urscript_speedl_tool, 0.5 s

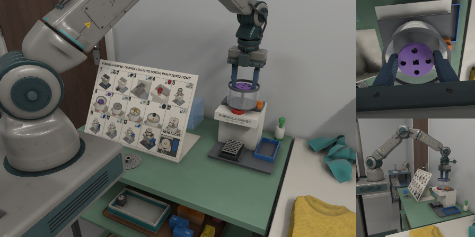R 214 340 862, 0 100 0, 89 0 -46, 55. Base. Camera 582, 0 47 88, 100 0 0

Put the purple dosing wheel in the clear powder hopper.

speedl(in_tool([0.000, 0.000, 0.013, 0.00, 0.00, 0.00]), a=5)
rq_move(138)
set_base([0.000, 0.000, 0.000])
